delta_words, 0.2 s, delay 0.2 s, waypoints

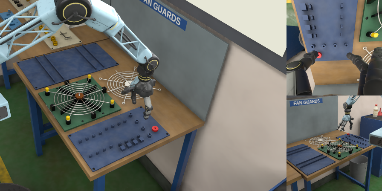R 94 1050 1199, -2 100 1, -51 -2 86, 91, tips 0 -64 176, 30 121 160, 0 50 178, -30 124 157. Camera 1164, 7 63 77, 99 -11 0

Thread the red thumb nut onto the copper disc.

R right 80 down 40 near 40 tipaway 0 close 26t500514500i500503497m500488500r500499501
